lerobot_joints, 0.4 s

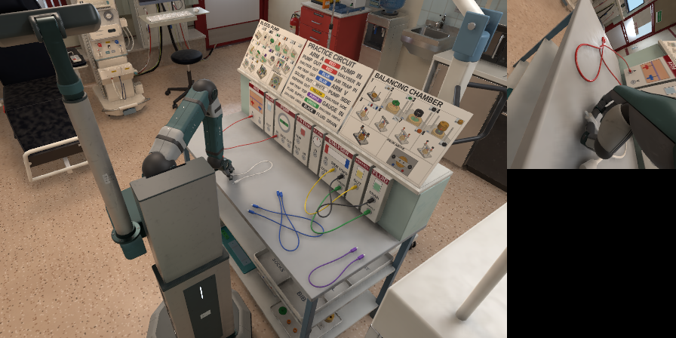R joints 58 59 122 -43 -34, 306 -405 847, -19 -32 -93, 85 -53 1, 2, tips 17 35 105, 19 59 106, 6 45 63. Torso joints 772. Base. Camera -853 194 1978, 65 -41 -64, -53 -85 0
{"j1.pos": 58.0, "j2.pos": 58.8, "j3.pos": 121.8, "j4.pos": -43.4, "j5.pos": -33.5, "grip.pos": 2, "thumb_x.pos": 17.0, "thumb_y.pos": 34.8, "thumb_z.pos": 104.8, "index_x.pos": 18.6, "index_y.pos": 59.4, "index_z.pos": 105.6, "middle_x.pos": 6.5, "middle_y.pos": 44.5, "middle_z.pos": 63.3, "t1.pos": 771.6, "forward.pos": 0.0, "left.pos": 0.0, "turn_left.pos": 0.0}

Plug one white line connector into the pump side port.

{"j1.pos": 59.3, "j2.pos": 58.6, "j3.pos": 120.0, "j4.pos": -36.7, "j5.pos": -17.6, "grip.pos": 0, "thumb_x.pos": 17.6, "thumb_y.pos": 37.6, "thumb_z.pos": 104.5, "index_x.pos": 19.2, "index_y.pos": 55.7, "index_z.pos": 105.3, "middle_x.pos": 6.5, "middle_y.pos": 44.5, "middle_z.pos": 63.2, "t1.pos": 771.0, "forward.pos": -0.2, "left.pos": 0.0, "turn_left.pos": 0.0}
